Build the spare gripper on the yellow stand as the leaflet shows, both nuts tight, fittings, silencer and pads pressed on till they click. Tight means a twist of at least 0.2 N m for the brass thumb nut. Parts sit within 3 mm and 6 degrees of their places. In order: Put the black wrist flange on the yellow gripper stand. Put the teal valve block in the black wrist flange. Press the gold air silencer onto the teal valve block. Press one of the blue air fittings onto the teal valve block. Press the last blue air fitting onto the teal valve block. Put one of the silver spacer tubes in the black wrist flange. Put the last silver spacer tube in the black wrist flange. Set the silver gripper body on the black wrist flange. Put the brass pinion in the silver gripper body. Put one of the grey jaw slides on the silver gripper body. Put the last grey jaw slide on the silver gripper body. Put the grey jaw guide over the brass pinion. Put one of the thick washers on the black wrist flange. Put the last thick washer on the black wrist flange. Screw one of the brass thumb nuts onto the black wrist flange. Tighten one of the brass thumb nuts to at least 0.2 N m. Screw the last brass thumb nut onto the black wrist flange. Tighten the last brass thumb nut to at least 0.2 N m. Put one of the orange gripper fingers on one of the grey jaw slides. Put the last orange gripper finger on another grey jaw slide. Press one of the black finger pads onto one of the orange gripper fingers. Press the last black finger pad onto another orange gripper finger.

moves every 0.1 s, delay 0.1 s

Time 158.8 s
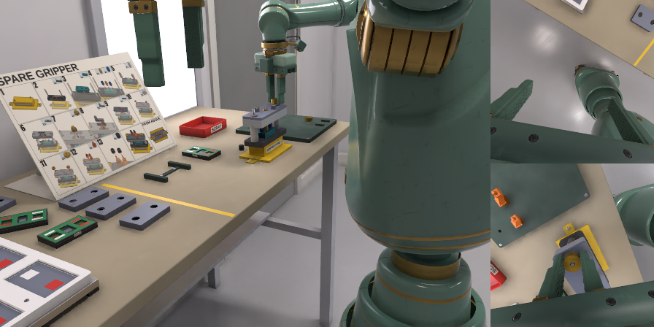C521 R517574555501600500561500421024e583517583 L477524383500600500526500596110e529461333

R499500500500556500500
R499500500500556500500
R499500500500556500500
R499500501501556500500
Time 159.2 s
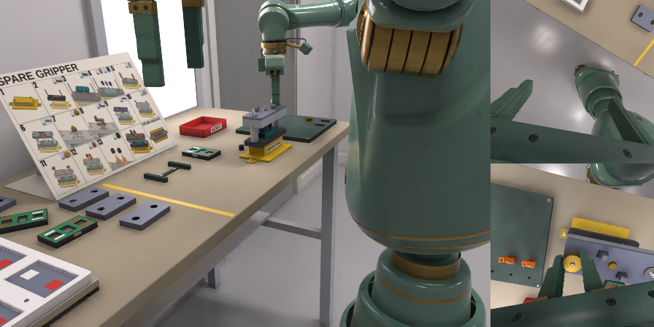C521 R517574555501600500470500405024e583517583 L477524383500600500526500596110e529461333

R500500501501556500500
R500500501501556501500
R499500502500556501500
R499499502500556500500
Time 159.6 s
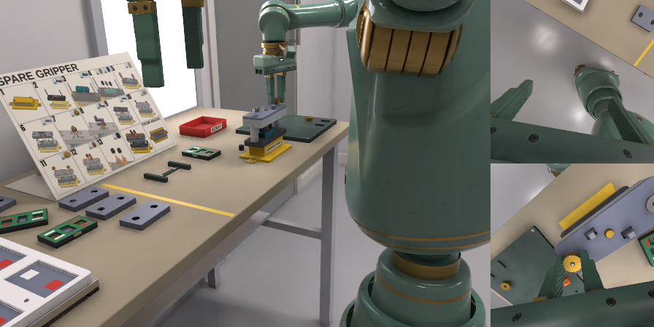C521 R517574555500600499413500450024e583518583 L477524383500600500526500596110e529461333

R499500502500557500500
R499500502500556500500e499497500
R499500502501556500500
R500500502501557500500
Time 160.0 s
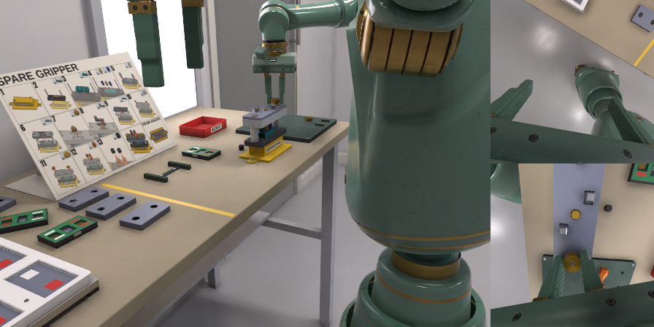C521 R517574555500600499410500543024e583517583 L477524383500600500526500596110e529461333

R500500502500556500500
R501500502500556500500
R501500502500554500500
R501500502500535500500
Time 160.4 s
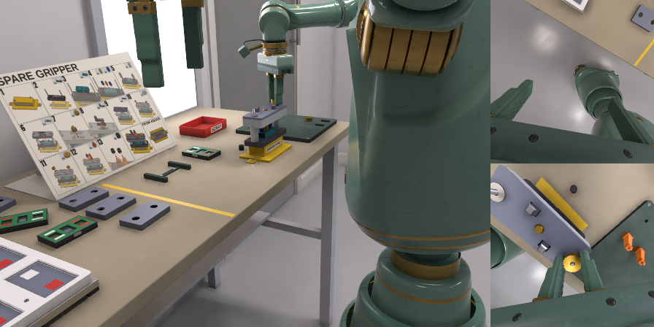C521 R516574555499600500473500596024e584518583 L477524383500600500526500596110e529461333

hold
R501500501
hold
R501500501500500499515
R501500501500500500511
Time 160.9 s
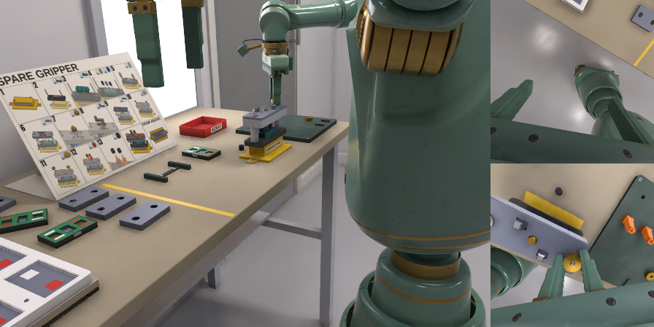C521 R516574555499600500484500599024e584518583 L477524383500600500526500596110e529461333

R501500501
hold
R500500500500497499500
R500500500500479499500
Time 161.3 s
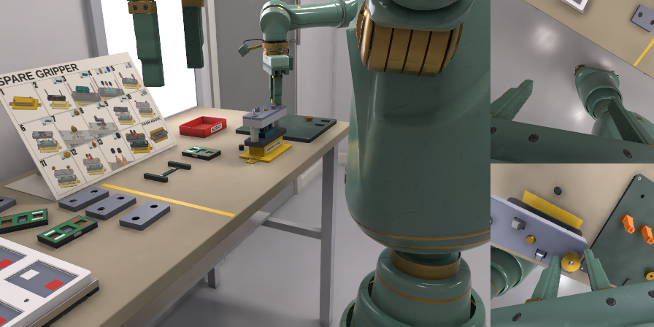C521 R517574555499600500483500599035e584518583 L477524383500600500526500596110e529461333

R500500500500458500500
R501499500500448501500
R501499500500446500500
R500500499500446500500
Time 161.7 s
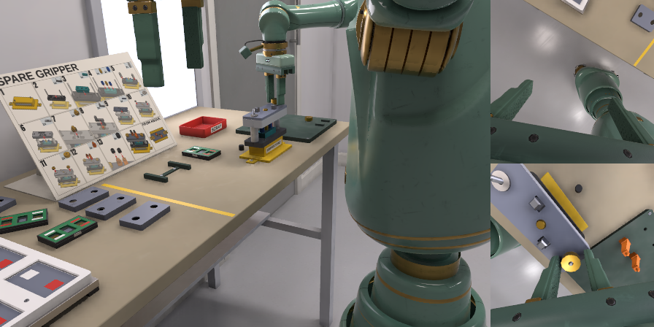C521 R517574555499600499428500570035e584518583 L477524383500600500526500596110e529461333

R500500499500446500500
R500500499500446500500
R500500499500446500500
R501499500500445500500
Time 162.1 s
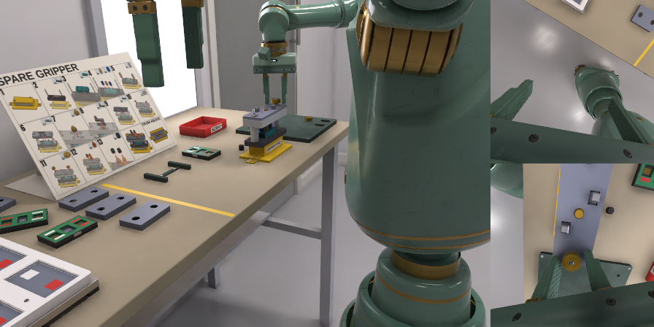C521 R517574555500600499400500494035e583518583 L477524383500600500526500596110e529461333

R501499500500445500500
R500499500500446500500
R500499500500446501500
R500500500500446501500
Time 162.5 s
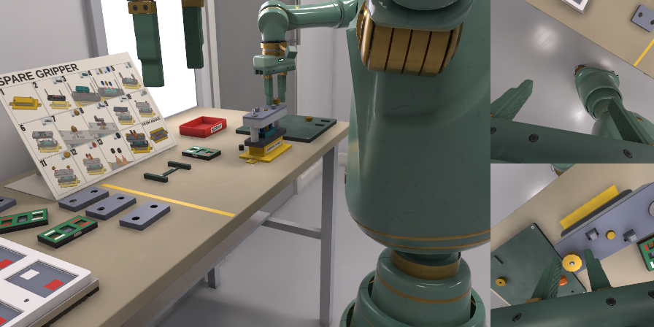C521 R517574555501600499438500422035e583518583 L477524383500600500526500596110e529461333

R500500500500446500500e499496501
R500500500500446500500
R499499501500446500500
R500499500500446500500
